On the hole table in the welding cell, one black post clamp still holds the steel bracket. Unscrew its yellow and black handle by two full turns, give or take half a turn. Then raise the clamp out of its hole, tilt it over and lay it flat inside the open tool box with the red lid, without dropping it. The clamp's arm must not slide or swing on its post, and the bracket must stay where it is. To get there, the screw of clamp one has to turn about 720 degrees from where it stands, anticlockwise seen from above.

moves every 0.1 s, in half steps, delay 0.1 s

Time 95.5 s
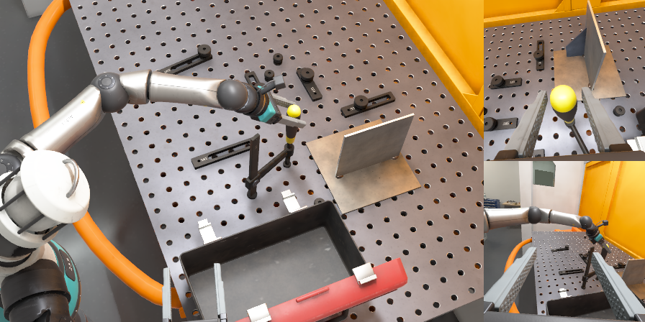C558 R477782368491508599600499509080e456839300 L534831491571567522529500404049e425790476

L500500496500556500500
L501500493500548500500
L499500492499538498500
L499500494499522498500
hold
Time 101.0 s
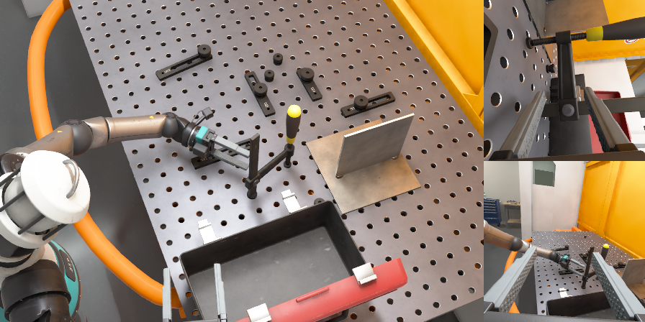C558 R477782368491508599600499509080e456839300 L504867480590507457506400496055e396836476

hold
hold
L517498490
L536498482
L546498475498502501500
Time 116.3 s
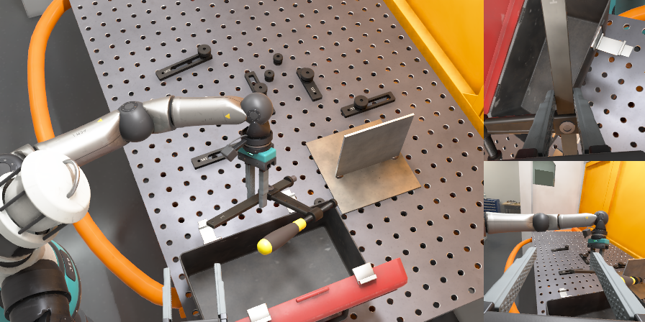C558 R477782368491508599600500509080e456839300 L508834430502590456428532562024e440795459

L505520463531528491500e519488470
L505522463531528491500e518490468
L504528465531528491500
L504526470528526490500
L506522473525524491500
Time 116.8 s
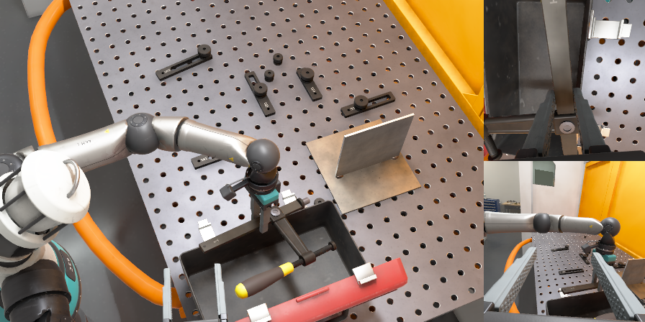C558 R477783368491508599600500509080e456839300 L510843420501599487450512586024e445792450

L505516482519520494500
L502508490513514494500
L501500497505506496500
hold
L500494500
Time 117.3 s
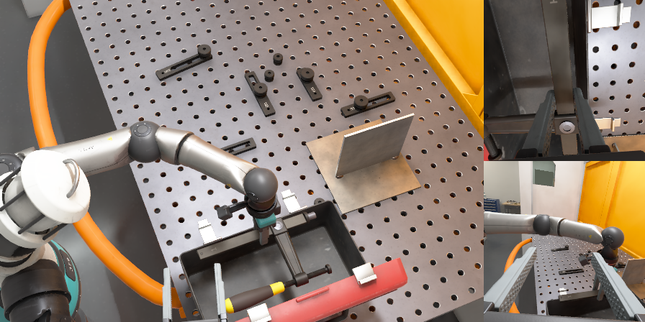C558 R477782368491508599600500509080e456839300 L510847417504600501463500593024e447793445

hold
L499496498
L499508498
L500524500500500500500
L500542500
L500552500
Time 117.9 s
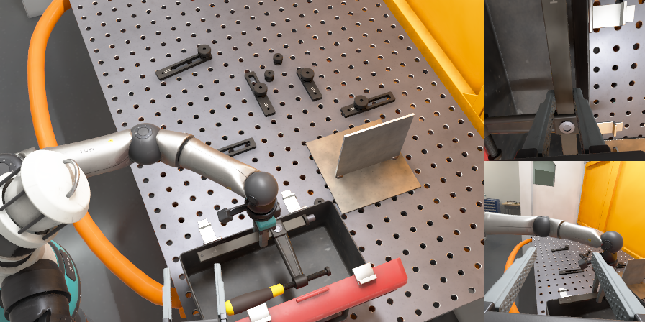C558 R477783368491508599600500509080e456839300 L510851417503600502462500593024e447794445

L498560501
L498562501
L499562498
L499556498
L500546500
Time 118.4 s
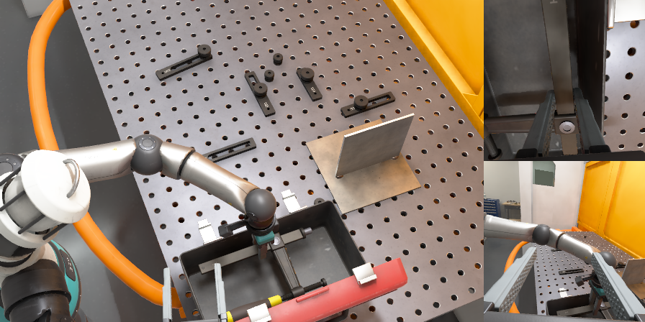C558 R477783368491508599600500509080e456839300 L510868417503600502462499593024e447803443

L500534500
L500524500
L499518498
L502514499
L500516500
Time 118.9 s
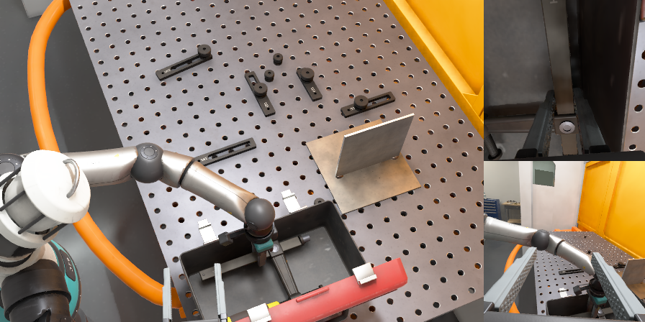C558 R477782368491508599600500509080e456839300 L510880417503600502462500593024e447809442

L500516500
L500512500
L499504498
hold
L501502497
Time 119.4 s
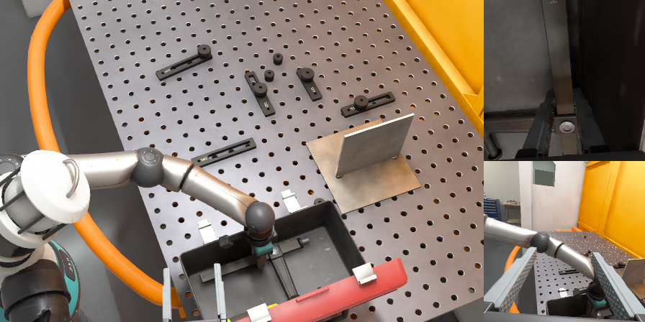C558 R477782368491508599600499509080e456839300 L510883417502600502462499593024e447811440

hold
hold
L503498497501500497500
L502494495504500498500
L502496495
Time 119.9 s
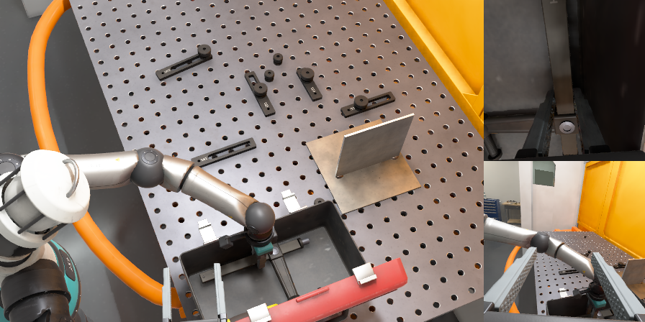C558 R477783368491508599600499509080e456839300 L510883417502600502463499593024e447811440

L501500497
L501504502
L498504501
L498502501
hold
hold
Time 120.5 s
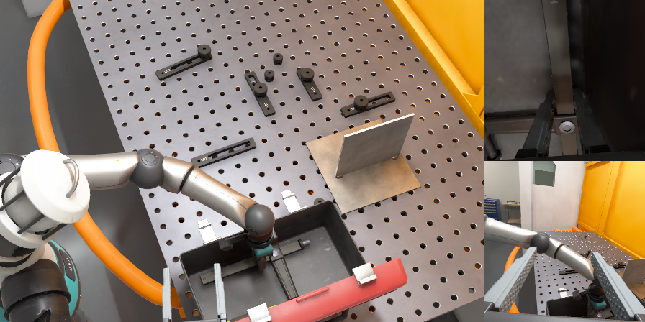C558 R477782368491508599600499509080e456839300 L510884416503600502463499593024e447811439

L498508501506500504515
L498508501506500504510
hold
L501498502
L501488502
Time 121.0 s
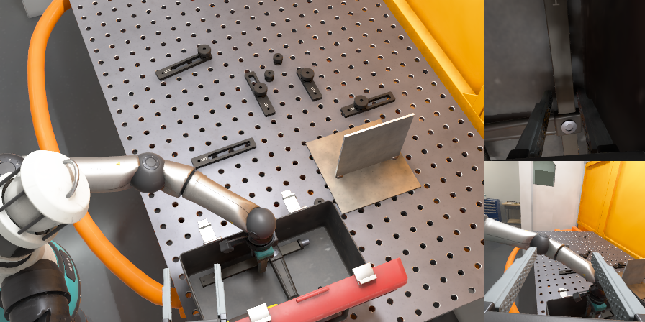C558 R477782368491508599600499509080e456839300 L510885416502600505463496593034e447811437

L501472497
L501448497
L501424497
L500410496
L498402496
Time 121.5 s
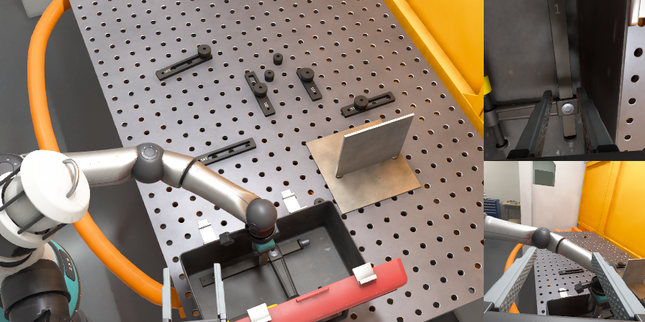C558 R477782368491508599600499509080e456839300 L510872416502600505463496593034e448806440

L494402496498500501500
L488402499
L481404502500500500540
L473410503500500500540
L469426505501500502540
